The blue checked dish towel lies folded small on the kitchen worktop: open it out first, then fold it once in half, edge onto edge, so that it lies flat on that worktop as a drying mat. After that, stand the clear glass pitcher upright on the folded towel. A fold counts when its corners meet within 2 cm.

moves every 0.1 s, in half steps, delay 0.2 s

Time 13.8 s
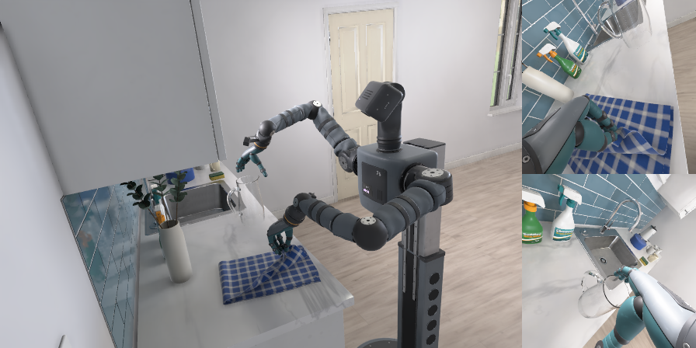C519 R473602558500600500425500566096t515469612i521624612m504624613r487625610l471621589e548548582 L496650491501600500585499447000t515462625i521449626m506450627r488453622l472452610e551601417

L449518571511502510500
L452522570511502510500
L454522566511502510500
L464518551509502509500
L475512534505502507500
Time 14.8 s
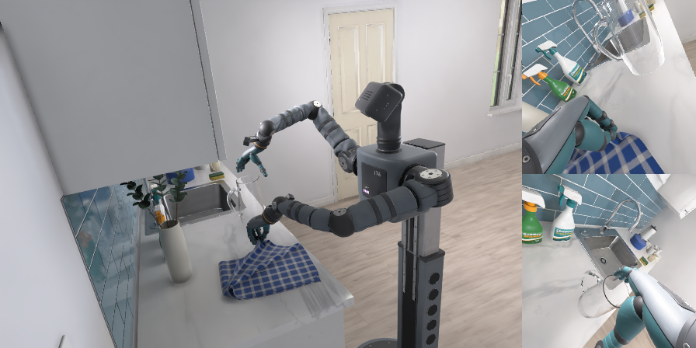C519 R474602558500600500425500566096t515469612i521624612m504624613r487625610l471621589e548548582 L476657519491599512582514445000t514459624i521450625m506449627r488453622l472452610e542608446

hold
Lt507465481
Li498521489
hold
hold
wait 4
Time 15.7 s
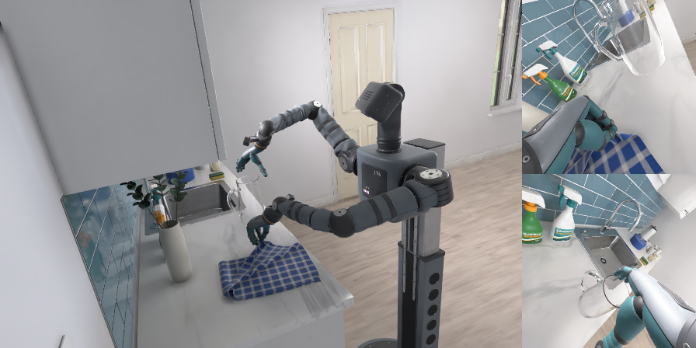C519 R474602558500600500425500566096t515469612i521624612m504624613r487625610l471621589e548548582 L476657518491599512582514445000t512458623i521451625m503449627r488453622l472452610e542608446

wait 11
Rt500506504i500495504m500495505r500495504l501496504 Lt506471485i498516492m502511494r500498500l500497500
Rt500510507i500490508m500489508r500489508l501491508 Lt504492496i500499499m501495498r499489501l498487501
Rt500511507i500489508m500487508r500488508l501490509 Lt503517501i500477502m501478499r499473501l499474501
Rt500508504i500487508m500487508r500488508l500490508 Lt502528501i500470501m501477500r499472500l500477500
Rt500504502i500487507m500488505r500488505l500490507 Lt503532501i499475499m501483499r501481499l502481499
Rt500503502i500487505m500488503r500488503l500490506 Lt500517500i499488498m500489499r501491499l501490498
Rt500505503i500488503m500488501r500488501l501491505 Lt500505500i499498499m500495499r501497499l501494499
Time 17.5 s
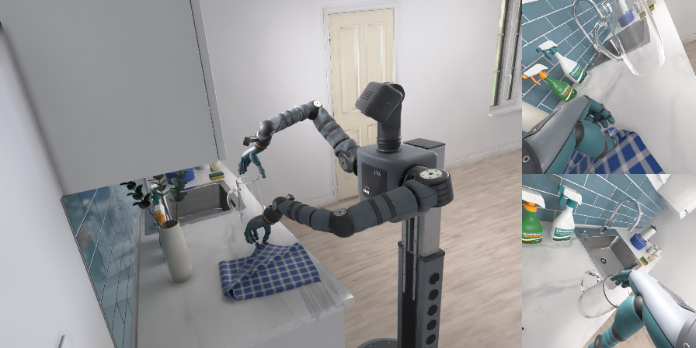C519 R474602558500600500425500566096t515481619i521610622m504610624r487611620l472609599e548548582 L476657518491599512582514445033t515476624i522427627m504429627r486426623l471427610e542608446

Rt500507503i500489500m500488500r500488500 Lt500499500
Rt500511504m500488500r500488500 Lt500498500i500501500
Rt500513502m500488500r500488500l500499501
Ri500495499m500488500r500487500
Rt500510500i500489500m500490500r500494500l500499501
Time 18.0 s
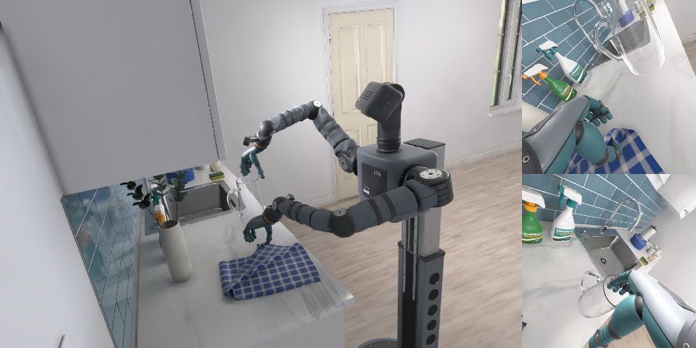C519 R474602558500600500425500566085t515491624i521591626m504590625r487591621l473598605e548548582 L476657518491599512582514445048t515485624i521422625m504422626r488421621l472419609e542608446

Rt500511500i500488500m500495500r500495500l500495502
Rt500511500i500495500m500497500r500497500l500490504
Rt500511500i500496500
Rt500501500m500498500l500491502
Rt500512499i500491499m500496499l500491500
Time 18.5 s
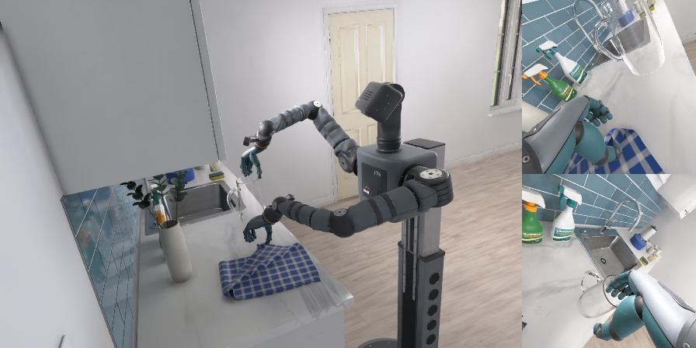C519 R474602558500600500425500566056t515508625i521580625m504579626r488580621l472591608e548548582 L476657518491599512582514445048t515485624i521422625m504422626r488421621l472419609e542608446

Rt500503500i500499500m500500499l500498499
Rt500504500m500501500l500498499
Rt500499500l500499500
Ri500502500
hold
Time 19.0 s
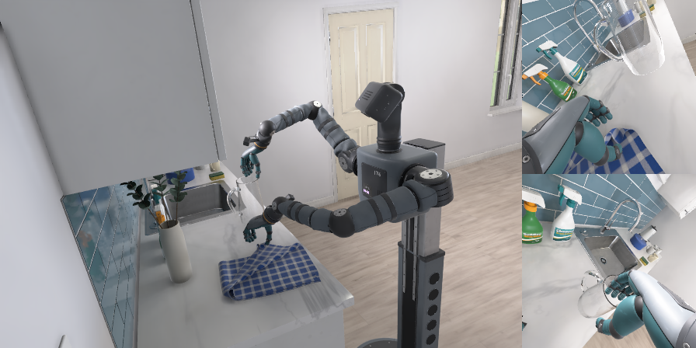C519 R474602558500600500425500566047t515516625i521577625m504578625r488579621l472582609e548548582 L476657518491599512582514445048t515485624i521422625m504422626r488421621l472419609e542608446

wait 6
R504500493500496500500 L506488497
R506502485500488500500 L511468492501500498500
R509504475500478500500 L519454481
R510506464499470502500 L530448464499498497500e503466456
R511506458500466500500 L542458445498498495500
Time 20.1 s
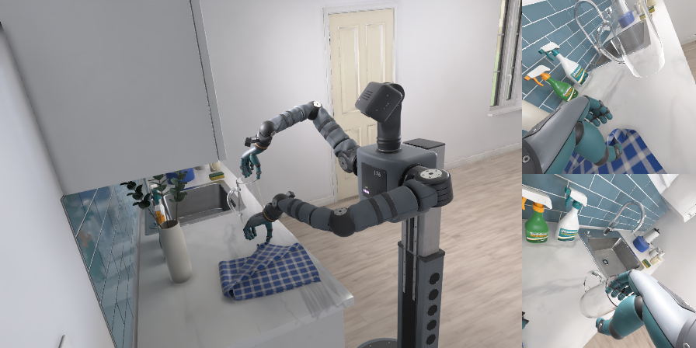C519 R474603556500600500421500562048t515516624i521578625m504578625r488579621l472581609e548548582 L477652517492599512582514445048t515485624i521422625m504422626r488421621l472419609e542607445

R511508458500466500500 L551478429497498494500
R508510459500466500500 L554494422494500495500
R508510459500466500500 L556498423494500495500
R509516462500466500500 L555498425494500495500
R506524463499466502500 L555498425494498495500
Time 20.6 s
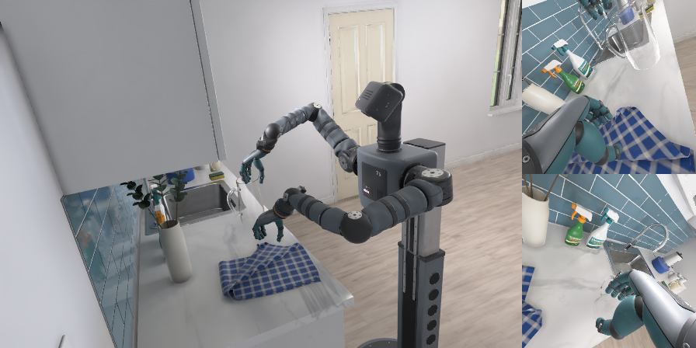C519 R475605545500600500406500534048t515516624i521578625m504578625r488579621l472581609e548550585 L489645500495599509583509446048t515485624i521422625m504422626r488421621l472419609e546602427

R503534463499464502500 L556498423494498495500e545490436
R502544465500464500500 L556500423494500495500e548486439
R502552465500466500500 L553508426494500495500
R500556466500466500500 L548518435494500495500
R497558467500466500500 L540532449
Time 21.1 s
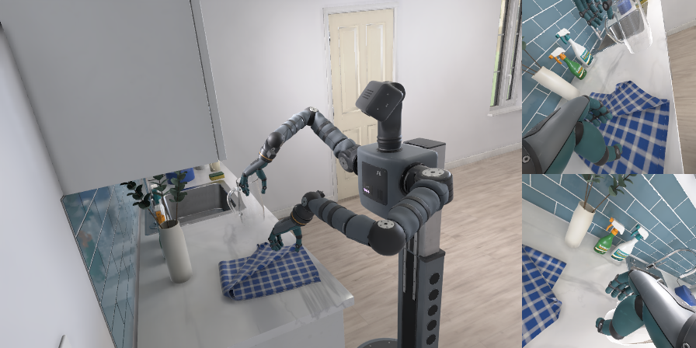C519 R476615535500600500400500501048t515516624i521578625m504578625r488579621l472581609e544554587 L503645480499600504584503446048t515485624i521422625m504422626r488421621l472419609e558600408

R499560468499466502500 L530546464498502499500
R499560468499466502500 L522550475
R499564468500466500500 L516544482497502501500
R498566470500466500500 L512530486
R500566470497466501500 L508514493
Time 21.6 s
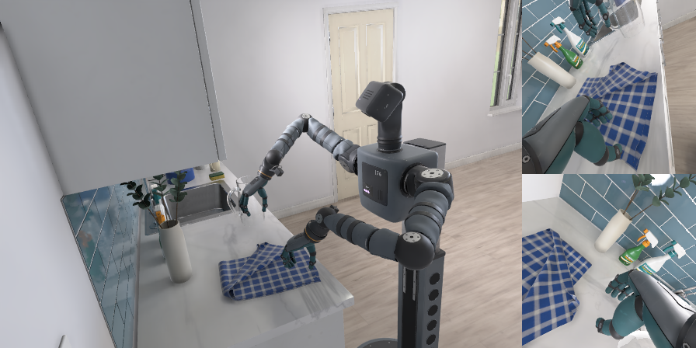C519 R474632526500600501405500469048t515516624i521578625m504578625r488579621l472581609e537560586 L511655468500600501584500446048t515485624i521422625m504422626r488421621l472419609e569604399

R500558475497470501500
R500544482499478502500
R501526489499488502500
R503510495500496500500
hold
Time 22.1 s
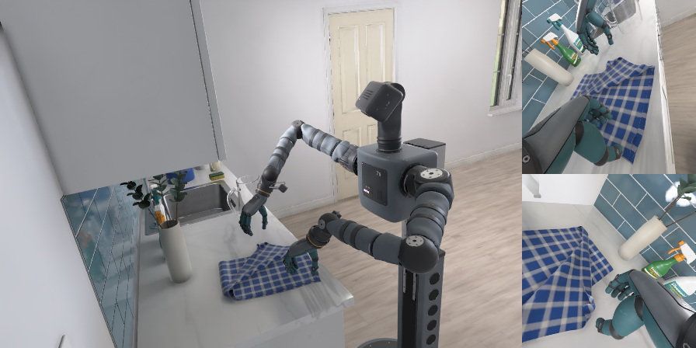C519 R474647520500600500417500445048t515516624i521578625m504578625r488579621l472581609e529566581 L512658467500600500584500445048t515485624i521422625m504422626r488421621l472419609e571606398

hold
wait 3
R505498498
hold
hold
hold
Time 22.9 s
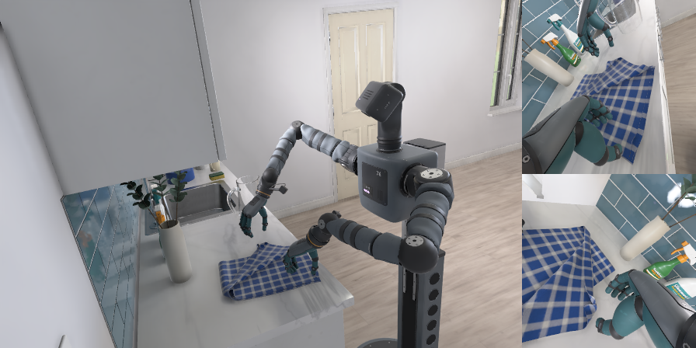C519 R474648519500600500417500444048t515516624i521578625m504578625r488579621l472581609e528566581 L512658467500600500584500445048t515485624i521422625m504422626r488421621l472419609e571606398

R522508489 Lt500495500i500505500m500505499r500505500l500505500
R544518476
R562528465 Lm500505500r500505500l500505500
R569534459 Lt500498500i500501500m500500501
R555538468 Lt500490499i500505500m500502500
R534540482 Lt499500500i501500500m500501500
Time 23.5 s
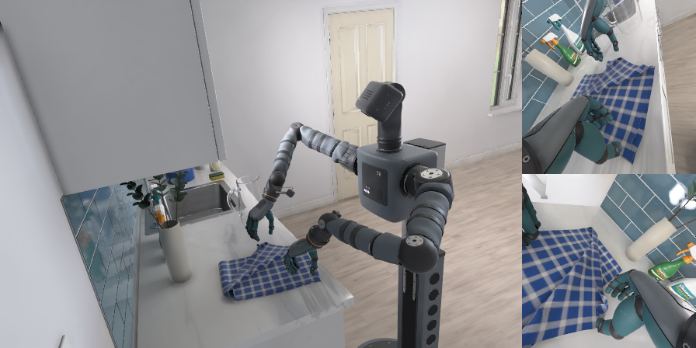C519 R482652515500600500417500444048t515516624i521578625m504578625r488579621l472581609e527569581 L512658467500600500584500445039t515480624i521427625m504427625r488426621l472424609e571606398

R510534503 Lt500493499i500504499m500503499
R492524520 Lt500504501i500498500m499500500
R482512529
R480504530 Li500498501
R477500531
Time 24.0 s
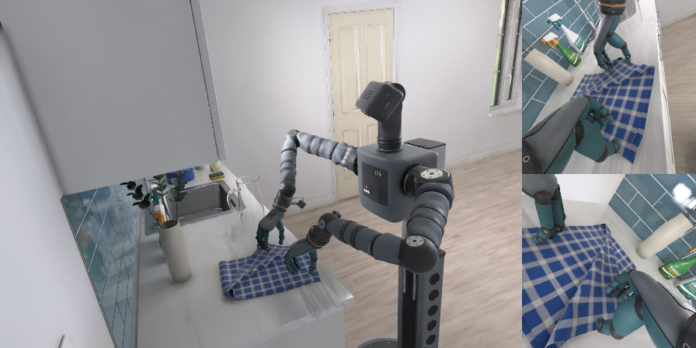C519 R488661512500600500417500444048t515516624i521578625m504578625r488579621l472581609e524575580 L512658467500600500584500445031t515475624i521430625m504429625r488427621l472425609e571606398

R479500532 Lm501500500
R479500532e510502512
R479500532e507502508
R479500532e504494502
R481500531e500490496
